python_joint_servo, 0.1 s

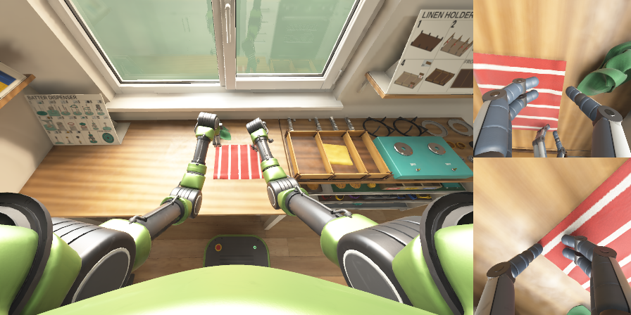R joints -13 30 64 -31 -70 -125, 682 -134 798, -2 1 -100, -79 61 2, 29, tips 0 -23 145, 12 23 147, -12 23 147. L joints -11 24 84 -3 -69 -168, 668 104 871, -1 -8 -100, 100 0 -1, 42, tips 0 30 146, 12 -29 147, -12 -29 147. Torso joints 606. Base. Head 0 58. Camera 103 0 1597, 53 0 -85, 0 -100 0
right.servo_j([-0.228, 0.517, 1.116, -0.542, -1.216, -2.178])
right.gripper.move(0.029)
right.move_thumb(0.000, -0.023, 0.145)
right.move_index(0.012, 0.023, 0.147)
right.move_middle(-0.012, 0.023, 0.147)
left.servo_j([-0.187, 0.424, 1.474, -0.057, -1.201, -2.927])
left.gripper.move(0.042)
left.move_thumb(0.000, 0.030, 0.146)
left.move_index(0.012, -0.029, 0.147)
left.move_middle(-0.012, -0.029, 0.147)
torso.move(0.606)
base.move(0.000, 0.000, 0.000)
head.move(-0.001, 1.013)

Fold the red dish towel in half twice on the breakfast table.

right.servo_j([-0.228, 0.517, 1.110, -0.543, -1.213, -2.174])
right.gripper.move(0.021)
right.move_thumb(0.000, -0.019, 0.145)
right.move_index(0.012, 0.018, 0.147)
right.move_middle(-0.012, 0.018, 0.147)
left.servo_j([-0.187, 0.425, 1.473, -0.057, -1.201, -2.927])
left.gripper.move(0.043)
left.move_thumb(0.000, 0.031, 0.145)
